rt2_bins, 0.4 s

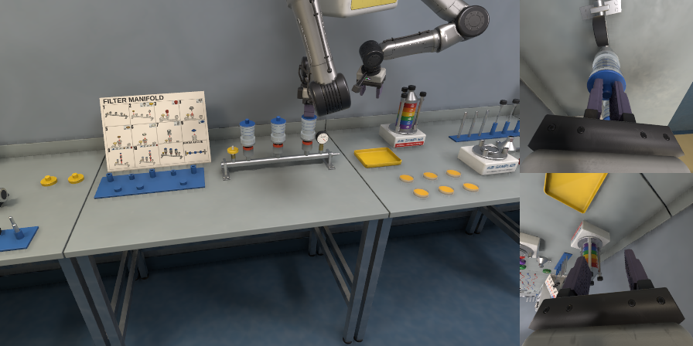R -10 -209 287, 9 -41 -91, 98 21 0, 53. L 109 23 234, 0 0 -100, -58 82 0, 15. Base. Camera -655 1032 732, 61 -59 -52, -70 -71 -1

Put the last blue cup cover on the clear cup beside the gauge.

0 128 128 128 128 128 128 110 129 128 125 128 128 128 255 128 128 128
